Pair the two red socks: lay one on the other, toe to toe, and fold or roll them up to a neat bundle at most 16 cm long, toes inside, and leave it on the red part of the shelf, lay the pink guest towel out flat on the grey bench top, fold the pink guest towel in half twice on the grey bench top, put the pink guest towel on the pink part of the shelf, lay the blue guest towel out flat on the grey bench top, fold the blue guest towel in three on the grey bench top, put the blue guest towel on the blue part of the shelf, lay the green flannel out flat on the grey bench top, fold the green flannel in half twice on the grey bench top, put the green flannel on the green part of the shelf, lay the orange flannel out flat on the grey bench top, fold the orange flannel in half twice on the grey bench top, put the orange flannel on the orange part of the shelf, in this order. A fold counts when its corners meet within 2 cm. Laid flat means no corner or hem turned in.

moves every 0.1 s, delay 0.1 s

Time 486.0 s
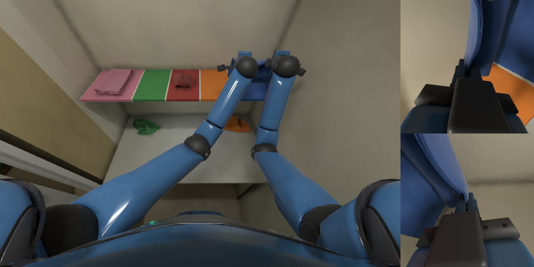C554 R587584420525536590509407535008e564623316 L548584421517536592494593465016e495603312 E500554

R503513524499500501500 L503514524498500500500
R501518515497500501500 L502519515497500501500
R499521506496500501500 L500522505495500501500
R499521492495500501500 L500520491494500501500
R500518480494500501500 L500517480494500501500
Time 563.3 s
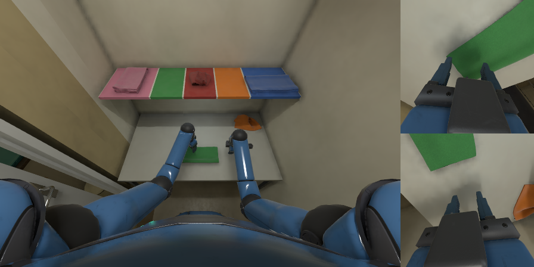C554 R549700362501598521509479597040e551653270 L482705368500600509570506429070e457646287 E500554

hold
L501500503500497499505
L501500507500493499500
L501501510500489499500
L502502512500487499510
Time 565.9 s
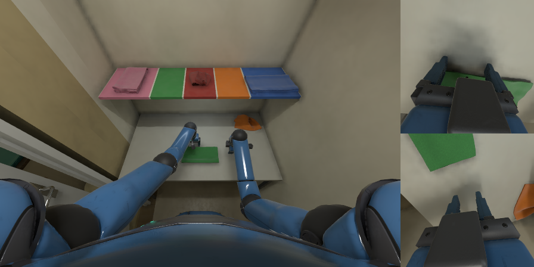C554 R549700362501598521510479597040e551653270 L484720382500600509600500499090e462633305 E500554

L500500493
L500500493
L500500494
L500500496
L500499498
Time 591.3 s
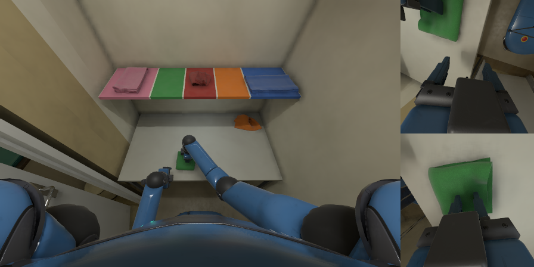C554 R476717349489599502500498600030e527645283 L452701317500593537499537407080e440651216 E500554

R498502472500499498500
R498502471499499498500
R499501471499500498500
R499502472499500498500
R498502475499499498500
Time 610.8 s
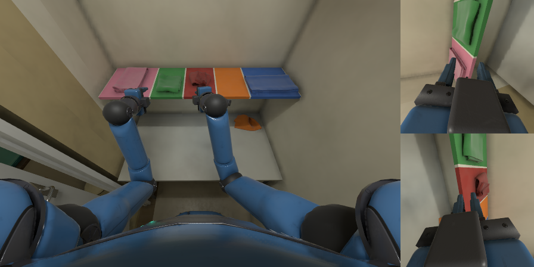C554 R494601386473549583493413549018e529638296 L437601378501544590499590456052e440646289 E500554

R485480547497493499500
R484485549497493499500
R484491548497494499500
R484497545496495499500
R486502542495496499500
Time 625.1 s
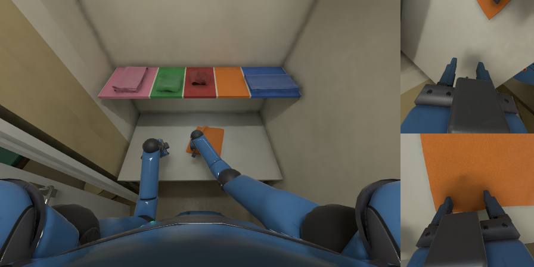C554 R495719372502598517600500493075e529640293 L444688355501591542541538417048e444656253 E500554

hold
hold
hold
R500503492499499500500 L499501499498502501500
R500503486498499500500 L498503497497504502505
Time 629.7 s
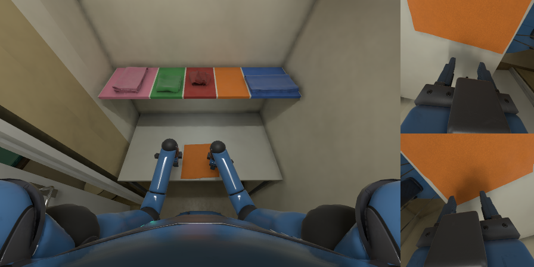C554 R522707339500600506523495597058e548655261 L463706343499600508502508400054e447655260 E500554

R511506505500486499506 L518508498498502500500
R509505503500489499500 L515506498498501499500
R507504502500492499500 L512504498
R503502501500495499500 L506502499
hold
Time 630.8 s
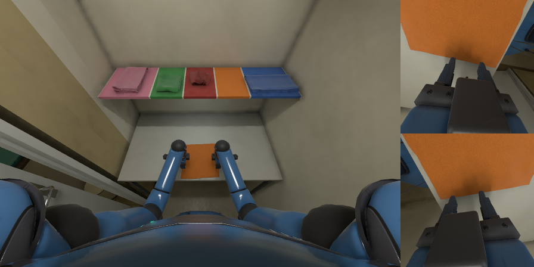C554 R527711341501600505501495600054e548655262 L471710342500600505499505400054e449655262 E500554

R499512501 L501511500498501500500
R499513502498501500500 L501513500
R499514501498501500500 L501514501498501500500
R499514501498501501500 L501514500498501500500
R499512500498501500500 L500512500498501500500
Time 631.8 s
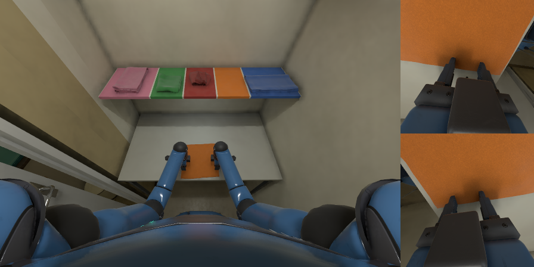C554 R527720343500600500503500600054e547654266 L472719342500600500497500400054e450654266 E500554

R500505496 L500501498
R500505493500499500500 L500501495
R500505487 L500502491500499500500
R500504481499499500500 L499502487
R500504479499499500500 L499501486499499500500
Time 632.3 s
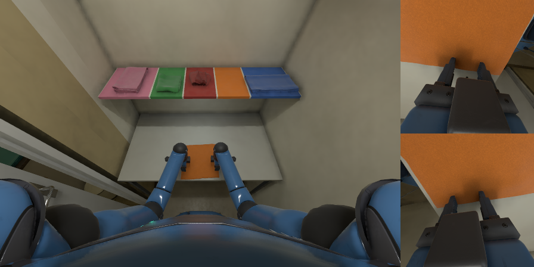C554 R526720339500600501502499600053e548655261 L471720339500600501497501400054e449655262 E500554

R500505481499499500500 L500501486499499500500
R500505484499499500500 L500501489500499500500
R501505488499499500500 L499502492500499500500
R501505493
L500501498
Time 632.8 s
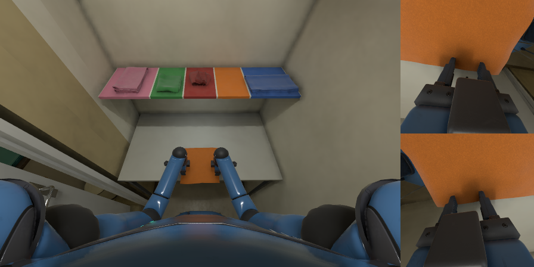C554 R526720333500600500501500600053e549656256 L471720334500600501499501400054e447656258 E500554

hold
hold
R500498496501500500505 L500494499501500500504
R500490495503500500504 L500486498503500500503
R500484494507500500500 L500482494507500500500
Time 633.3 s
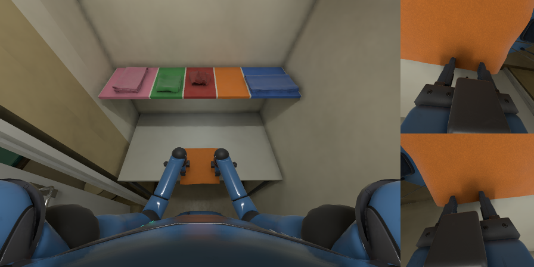C554 R526718331500600502501498600054e550656253 L471717333500600502499502400054e447656255 E500554

R499482491510500500507 L501482490510500500506
R499485483513500500500 L501484482513500500500
R499488478515500500504 L500486476515500500505
R499492477515500499500 L500491476516500500500
R499496479515500500506 L501497479516500500500
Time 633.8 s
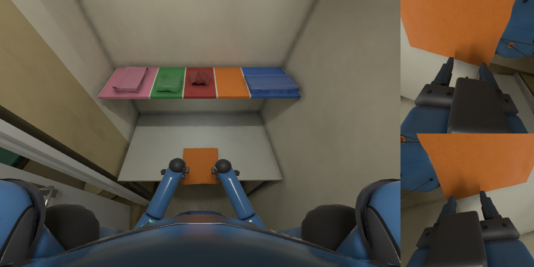C554 R526710323501596526501474596062e558655234 L471709324500596527499527404062e438655235 E500554

R499500483516500500500 L500502482515500500500
R500503485516500500500 L498505485515500500503
R501507486515500500500 L499507488515500500500
R501509488515500500500 L500509489515500500500
R500510491516500500500 L500510491516500500500
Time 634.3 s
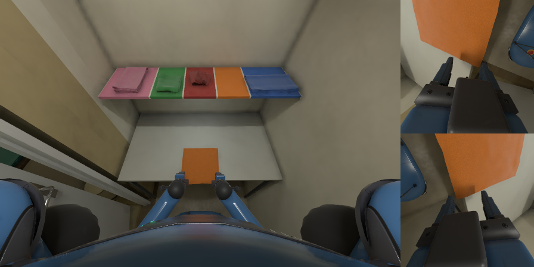C554 R526713314501585553501447585064e572650220 L471711315499585553499553415065e424650221 E500554

R500511495516500500505 L500511494516500500500
R500515498515500500500 L500516497515500500500
R500519501515500501500 L500519500515501499504
R500514504514500501500 L500514504514501499500
R500507507513500500497 L500507507513500500500
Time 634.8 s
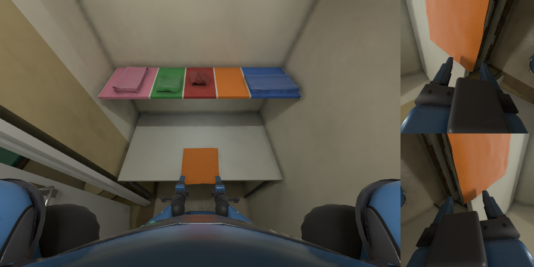C554 R526720313501566575501425566069e581648223 L471719314500566575499575434069e415648223 E500554

R500501512511500500500 L501501512511500500497
R500499515508500500500 L501498514508500500500
R500499510504500500507 L500498510
R500499503 L499499503501500500500
hold
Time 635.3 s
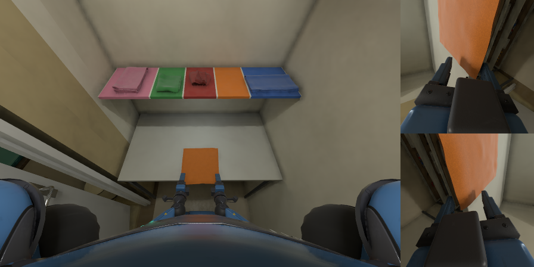C554 R526721319501556583500417556066e578649224 L471719319500556583499583444066e418649224 E500554

L500500500
hold
hold
R500499499501500500489 L500499499501500500489
R500499498502500500478 L500498498502500500478
R500499498 L499498497
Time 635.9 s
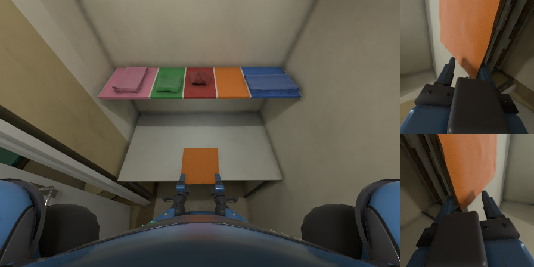C554 R525720318501555584500416555066e579649225 L471719319500555584499584445044e417649225 E500554

R500499498501500500467 L499498497502500500489
R500499497502500500500 L500499497
R500499497501500500480 L500500497501500500489
R500499498 L500500497
R500500498500500500489 L500500497500500500489
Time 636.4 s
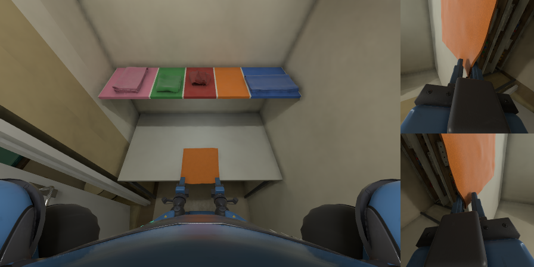C554 R525720317501554584501416554022e580649225 L471719317501553585499585447022e415649225 E500554

R500500497 L500500498
R500500497500500500495 L500501498500500500490
R499501498500500500494 L500502498
R500503498 L500502498
hold
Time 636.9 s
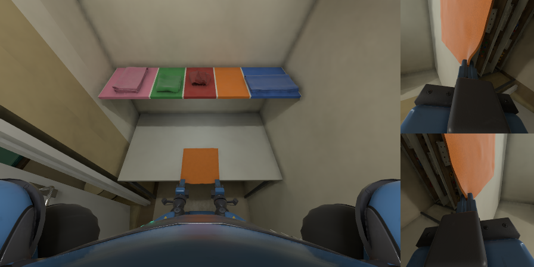C554 R525720316501553585500415553004e581649226 L471719316501553585499585447003e414648226 E500554

hold
R500502499500500500490
hold
R501503499
R501502499498500500500 L500500500
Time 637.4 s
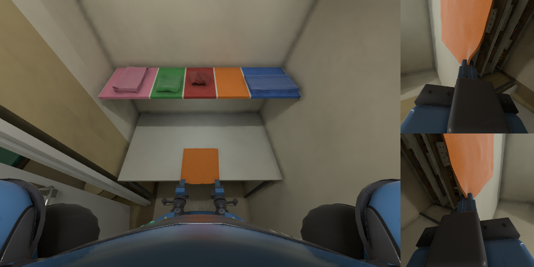C554 R525720316501552586500414552003e581649227 L471719316501553585499585447003e414649226 E500554

R501497499496500500500 L500495500498500500500
R501492501495500500500 L500489501496500500500
R501485503493500500500 L500482503494500500500
R501479506492501500500 L500479505492500500500
R501478508490501500500 L500478508489500500500
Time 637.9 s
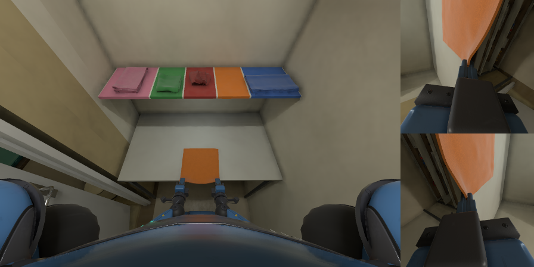C554 R525714317501560580501420560003e581648222 L471712317500560580499580440003e414647222 E500554

R501478511487500500500 L500479511487500500500
R500479514486500500500 L501480513486500500500
R500481516485500500500 L502482515485500501500
R500485517485500500500 L502484516485500501500
R500487517485500500500 L502486516485500500500
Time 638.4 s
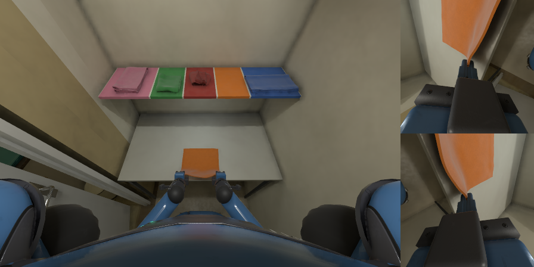C554 R526703324501579561502439579003e568651221 L472702325500579562499562421003e427651222 E500554

R500488516485500500500 L502488517485501500500
R500490516485500500500 L501490517485501500500
R500493517485500500500 L500493518484500500500
R501495518484500500500 L500496520484500501500
R501497519484501500500 L500497522485500501500
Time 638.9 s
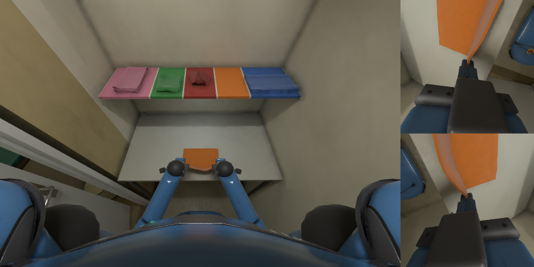C554 R526698334500593537502463593003e555656239 L472697334500593537498537407003e441656240 E500554

R501498520485501500500 L501497522485500500500
R502498521485500500500 L501498522485500500500
R502498523486500500500 L501499522486500500500
R501501525487500500500 L501502524487500500500
R501505527489500500500 L501506526489500501500
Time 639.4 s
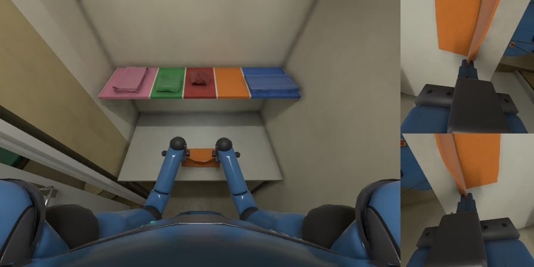C554 R527698346500599511502489599003e547654264 L473697347500599511498511401003e450654266 E500554

R501508526491501500500 L501509526491500501500
R501510525492501500500 L501510525492500500500
R501513523493500500500 L501513523493500500500
R501516522494500500500 L501515522494501500500
R501519520495500500500 L501518519495501500500
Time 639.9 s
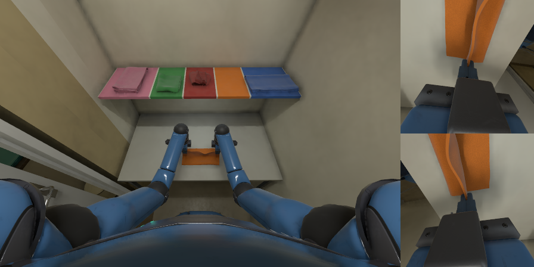C554 R528705359500600495503505600003e544648284 L473704360499600495497495400003e454647286 E500554

R501521518496500500500 L501521517496500500500
R501522513497501500500 L501522514497500500500
R500521509497501500500 L501520510497500500500
R500517506498500500500 L500517506498500500500
R500512503499500500500 L500512503499500500500
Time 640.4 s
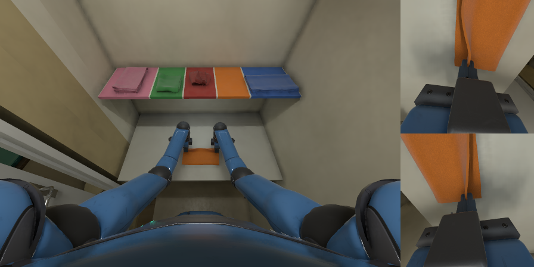C554 R528716366500599488503512599003e542641296 L474715367499599488497488401003e456640298 E500554

R500506500 L500506501
hold
hold
L500501500499500500500
hold
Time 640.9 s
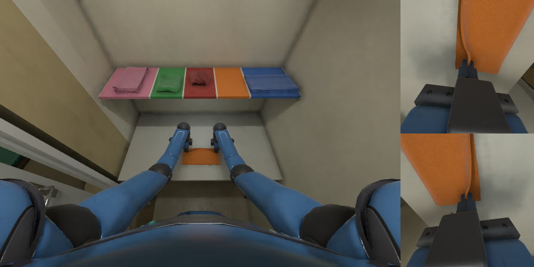C554 R528717367500599488504512599003e542640298 L474717368499599488497488401003e456639299 E500554

hold
R500502501501500500514 L500500502501500500514
R500502503502500500517 L500500504503500500517
R501502504503500500500 L500500505503500500500
R501502505503500500527 L500500505503500500527
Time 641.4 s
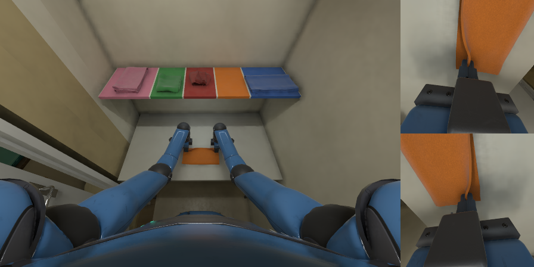C554 R528718368500600490504510599016e542640297 L474717369499600491497491400003e456640299 E500554

R501500506503500500500 L500500506503500500500
R500498506503500500500 L500499505503500500500
R500497504505500500500 L500497505504500500500
R500496504506500500500 L500496504505500500500
R500492504505500500500 L500493503506500500500
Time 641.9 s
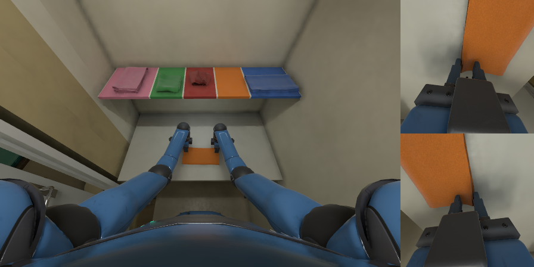C554 R528717371500600498504502600030e543642295 L474716372499600498497498400030e456641297 E500554

R500487503505500500504 L501488503505500500504
R500483500505500500500 L500483501505500500500
R500482497505500500511 L499481498505500499505
R499486496 L498484495504500499500
R498492495501500499518 L496488495503499500500
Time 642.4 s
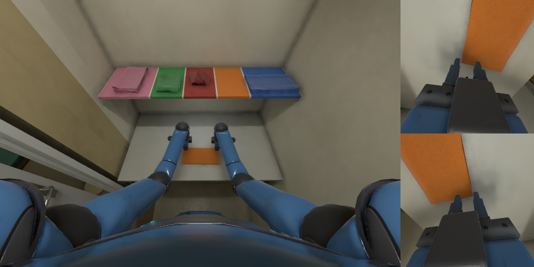C554 R528709370500600506504494600041e544646288 L473707372500600507497507400035e454645290 E500554

R496496495 L492491496503498500500
R494497495500500500506 L488492496503498500500
R492497494 L484493495502499500500
R491497493500500500507 L482493493502499500503
R490497493 L479494492503499500500
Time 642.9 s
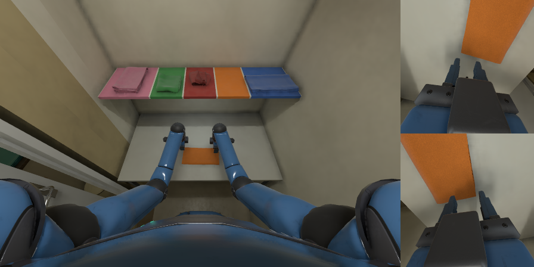C554 R525707367501600507504493600061e543647285 L466703369500599513500513401035e451649283 E500554

R488498492500501500506 L477496491502498500504
R487498492 L476497492502498500500
R487499492500500501503 L476498493502499500500
R489500493 L479499494502499500500
R492500494 L484499495
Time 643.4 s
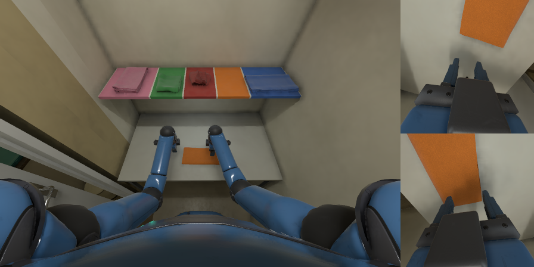C554 R518706363500600507504493600070e541648283 L454701365500599517502517401039e447652276 E500554

R496499497 L491500496
L497499499500500501504
R500500500
L501500500500500500500
L500500500
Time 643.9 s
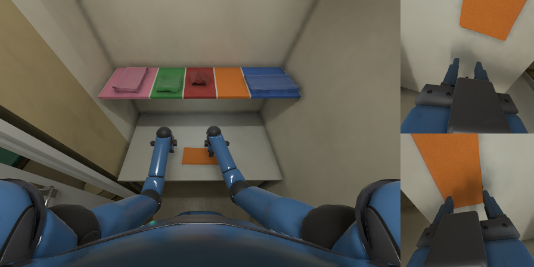C554 R517706363500600507504493600070e541648282 L452701364500599517502517402043e446652275 E500554

hold
L500499500500500500497
hold
hold
R495500499499500500505 L500500500
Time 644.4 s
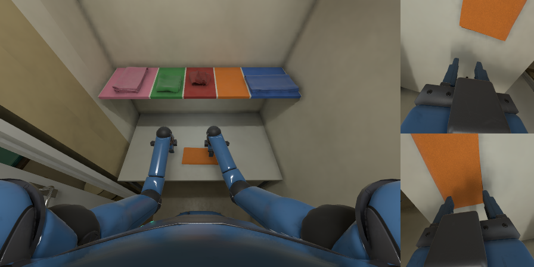C554 R517706363500600507504493600070e541648282 L452701364500599517502517401040e446652275 E500554

R490501497499500500507
R484503496498499500500
R481505495498499500510
R480508495498499500500
R480511495498499500500
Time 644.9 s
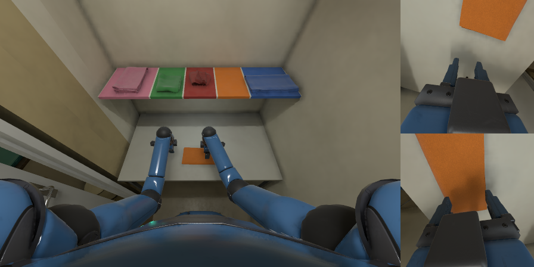C554 R509709360500600503503497600082e538647284 L452701364500599517502517401040e446652275 E500554

R481513495498500500500
R483515496498500500503
R488516497498500500500
R492516499
R496513500
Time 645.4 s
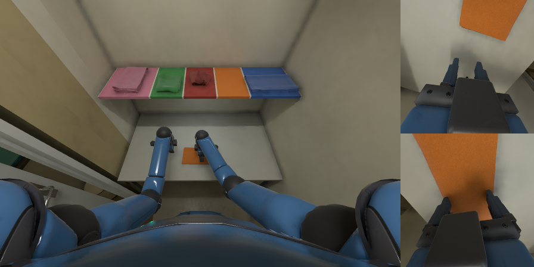C554 R501717359501600500503500600085e533644287 L452701364500599517502517401040e446652275 E500554

R499510500
hold
hold
R501505499499500500500
hold
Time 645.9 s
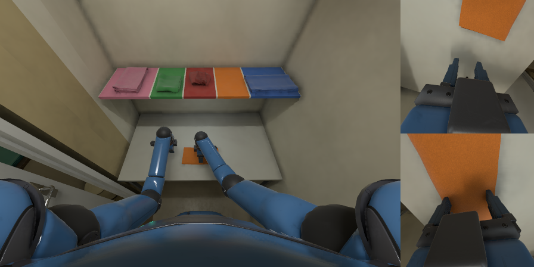C554 R500719359500600500503500600085e533644289 L452701364500599517502517402040e446652275 E500554

hold
R502505498500503500500
R503505498499506500500
R505505497499509500500
R506505497499512500500
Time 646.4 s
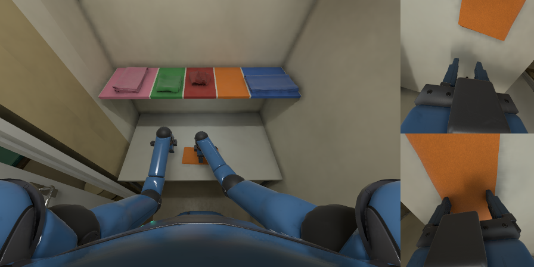C554 R501719359500600500510500599085e533644288 L452701364500599517502517402040e446652275 E500554

R507505496499515500500
R509506495499516500500
R510506495499516500500
R510506494499516499500
R510506494499516499500
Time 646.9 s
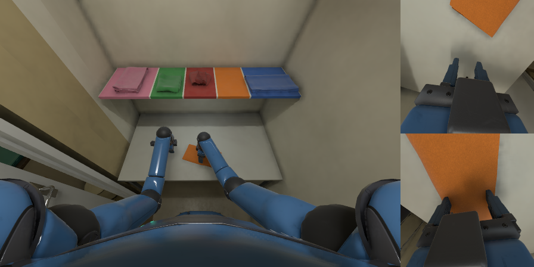C554 R504719358500600501538499593085e536646286 L452701364500599517502517402040e446652275 E500554

R510505494499516500500
R511505494499516500500
R511505494499516499500
R511505494499516499500
R511505494499516500500
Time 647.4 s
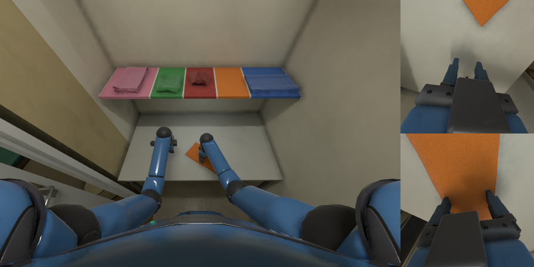C554 R509719356500600501563499578085e538648282 L452701364500599517502517402040e446652275 E500554

R511505494499516500500
R511505494499516500500
R511505494499516500500
R511505494498516499500
R511505493498516499500
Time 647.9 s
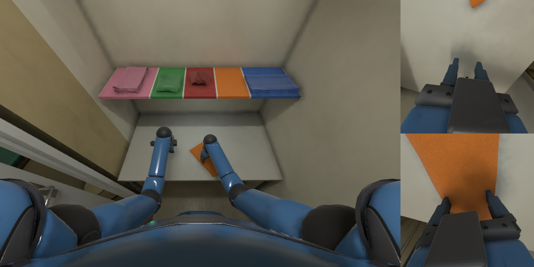C554 R513719354500600500583500556085e540649279 L452701364500599517502517402040e446652275 E500554

R512505493499517500500
R512505493499517500500
R511505493499516500500
R511506492499516500500
R511505492499516500500
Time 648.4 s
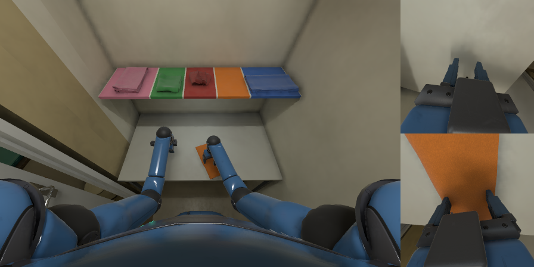C554 R518719351500600501596500529085e543651276 L452701364500599517502517402040e446652275 E500554

R511505491499516500500
R511505490499515500500
R510505486499513500500
R509505482499511500500
R508505481499508500500
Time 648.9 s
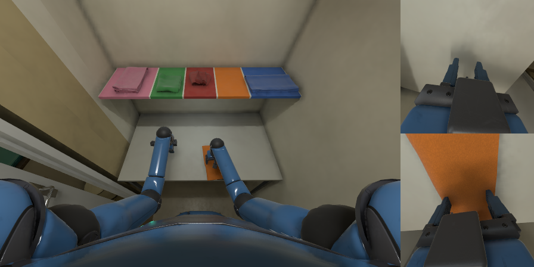C554 R522719346500600501600500504085e545653269 L452701364500599517502517402040e446652275 E500554

R507506482499505500500
R504506488498503500500
hold
hold
R502505495499501501500
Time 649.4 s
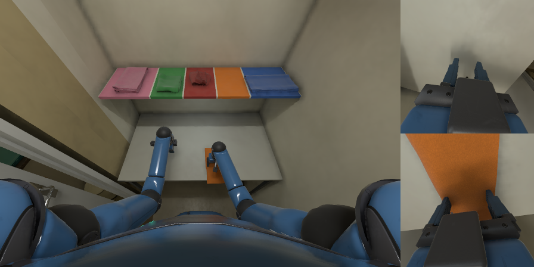C554 R524719342500600500600500499085e547654266 L452701364500599517502517402040e446652275 E500554

R502504493499502501497
R502498494500499500500
R502491495500495500500
R502486495501491500500
R501485496502488499497
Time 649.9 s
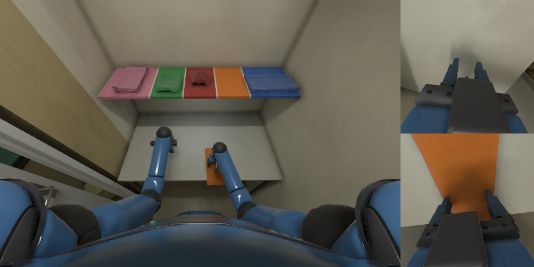C554 R524715339500600501600500506082e547655262 L452701364500599517502517401040e446652275 E500554

R500488495502486499500
R500490495502484499500
R501492494502483499500
R501493494502483498500
R501494493502483498500
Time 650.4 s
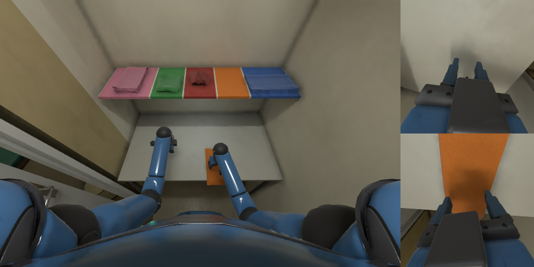C554 R525710337501600506594497535079e549656257 L452701364500599517502517401040e446652275 E500554

R501495493502483499497
R501496493502483499500
R500496492502483499495
R500497493503483499505
R500498493503484498500
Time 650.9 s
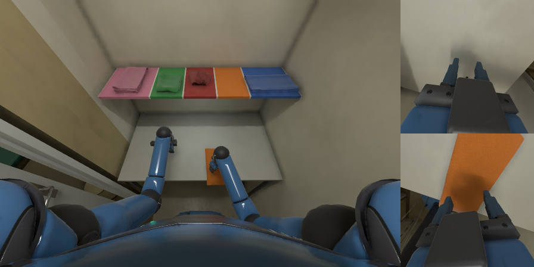C554 R525708333501599510577493563074e550656251 L452701364500599517502517401040e446652275 E500554

R500499493502484498500
R500499492502483499497
R500500492503483498507
R500500492504484497500
R500501492504484496500
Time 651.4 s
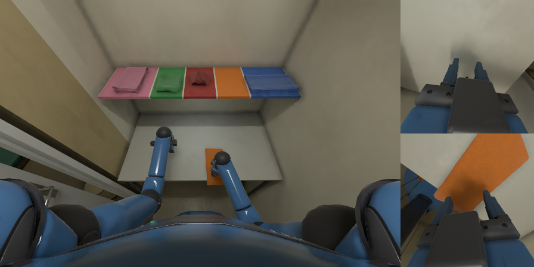C554 R525707328501599516553486584072e553656245 L452701364500599517502517401040e446652275 E500554

R500501492504484496507
R500502493505484496500
R500502492505484496500
R500502492504484497500
R500502491504484497500
